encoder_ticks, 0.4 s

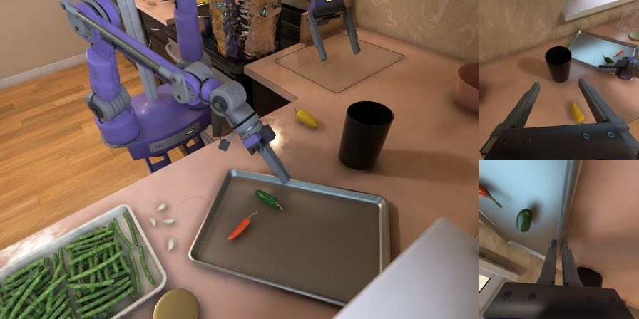R joints -23 19 105 -13 38 -16, 605 68 21, 67 18 -72, -57 75 -34, 9. L joints 32 -1 77 51 56 111, 513 325 229, 72 -26 -64, -33 -94 0, 80. Torso joints 255. Camera 959 -267 570, -61 36 -70, 58 81 -8
1787,2260,3238,1902,2483,1864,9,2407,2034,2922,2632,2684,3309,80,255

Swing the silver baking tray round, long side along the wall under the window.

1816,2247,3243,2011,2474,1712,0,2407,2034,2922,2631,2684,3310,80,255
